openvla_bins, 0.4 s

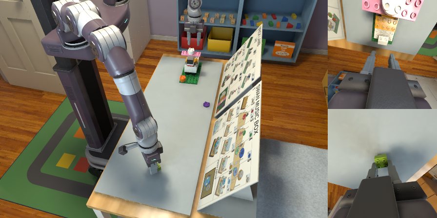R -45 216 969, 6 72 70, 39 63 -68, 31. L 161 -360 1390, 5 71 70, -97 -13 21, 39. Base. Camera 873, -6 -71 -70

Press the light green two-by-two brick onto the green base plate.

157 67 173 126 107 107 4 128 128 128 128 128 128 107 128 128 128
